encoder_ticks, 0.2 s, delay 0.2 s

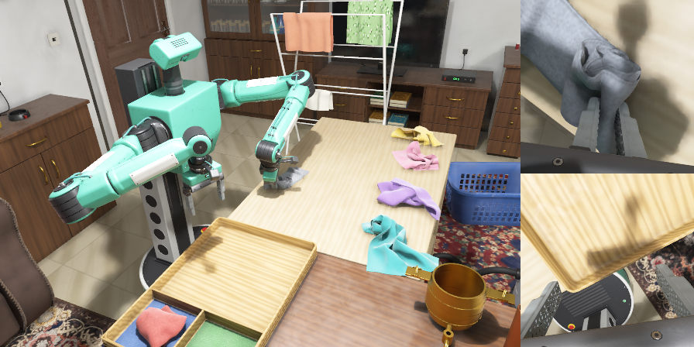R joints 101 77 -80 122 -76 106 -112, 432 -393 975, 0 0 -100, -35 -94 0, 100. L joints 101 9 -111 104 103 -93 104, 452 32 802, -10 41 -91, 20 -88 -42, 16. Torso joints 492. Base. Camera 1082 -1212 1668, -42 75 -51, 89 45 -7
3203,2929,1136,3437,1181,3257,769,100,3201,2151,786,3234,3221,989,3230,16,492,0,0,2048

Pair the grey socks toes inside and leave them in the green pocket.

3203,2928,1136,3437,1181,3257,769,100,3200,2158,785,3240,3217,993,3230,7,492,0,0,2048
